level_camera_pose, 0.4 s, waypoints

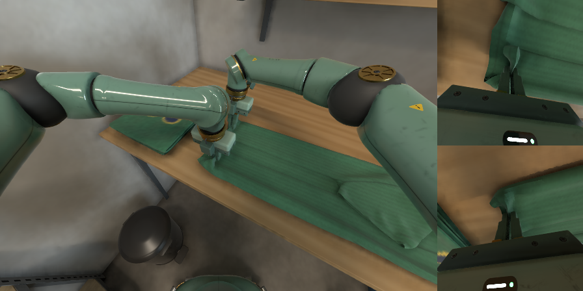R 52 387 427, -4 100 -7, 88 0 -47, 5. L -8 388 283, 6 99 12, 89 0 -46, 5. Base. Head 0 50. Camera 414, 0 77 64, 100 0 0
R513597357496600493588500453005 L498597321506599512589500454005 B500500500 E500500

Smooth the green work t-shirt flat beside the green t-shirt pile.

R513598357496600493588500453005 L498598321505599511589500454020
